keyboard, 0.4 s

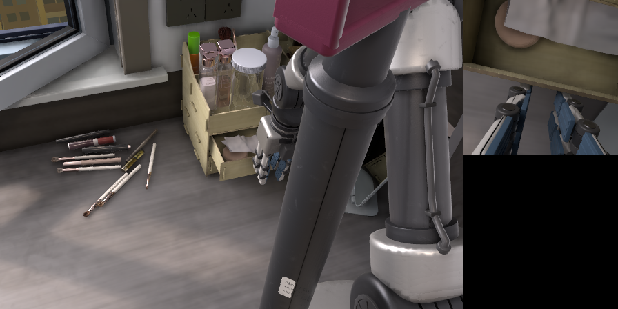R 128 737 691, -7 98 19, 94 0 33, 26. Camera 845, 5 71 70, 100 -7 0

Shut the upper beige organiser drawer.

> a17 f2 w49 i4 j2
